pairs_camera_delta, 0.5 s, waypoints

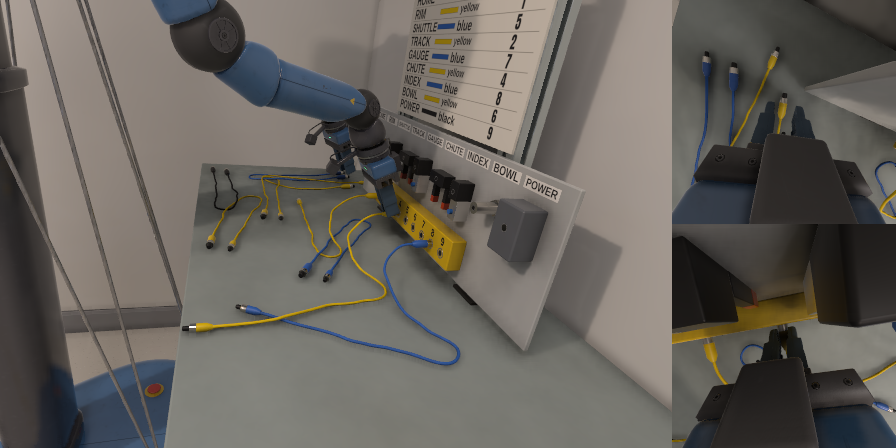R 117 -34 884, 31 83 46, 25 39 -89, 13. L 32 -166 1190, 27 79 55, 47 39 -79, 27. Base. Camera 362, 12 -92 -38

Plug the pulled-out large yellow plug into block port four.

R: position x=+12 y=-1 z=+3 rotation rx=-0.1 ry=-0.2 rz=+0.1 grip=-13 | L: position x=+2 y=+2 z=+1 | base forward=+0 left=+0 turn_left=+0.0
